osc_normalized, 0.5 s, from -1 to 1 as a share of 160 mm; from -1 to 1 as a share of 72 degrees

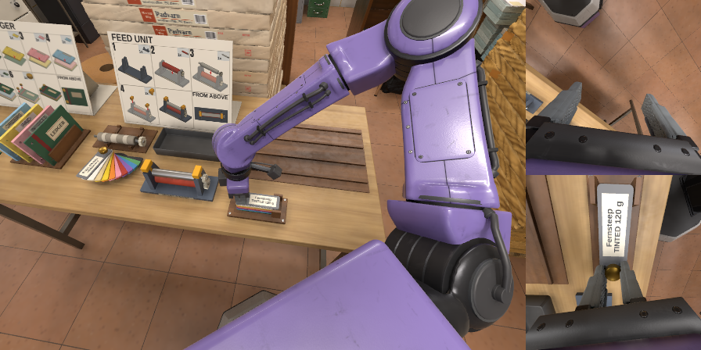R 411 -117 64, 1 1 -100, -92 39 0, 24. L 371 416 253, 0 0 -100, 0 100 0, 94. Base. Head -27 56. Camera 114 -32 618, 50 -25 -83, -45 -89 0

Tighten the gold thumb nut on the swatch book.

[0.002, 0.000, -0.001, -0.002, 0.002, -0.222, 0.61, 0.000, 0.000, 0.000, 0.000, 0.000, 0.000, -1.00, 0.000, 0.000, 0.000, 0.000, 0.000]
